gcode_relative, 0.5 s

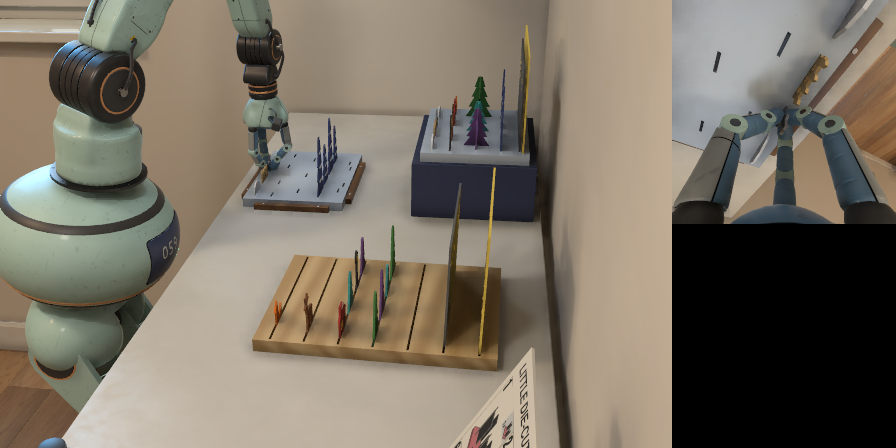R 170 347 33, 2 0 -100, -100 1 -2, 0, tips 0 -9 146, 6 4 144, -4 4 145. Base. Camera 629 -1349 712, -17 89 -43, 98 17 -3

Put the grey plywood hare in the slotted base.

G91 G1 X0.1 Y-1.1 Z11.9 A0.0 B0.0 C0.0 S15.9
M100 (thumb) 0.0 -34.6 16.7
M100 (index) 33.6 19.8 23.2
M100 (middle) -36.1 21.9 24.0
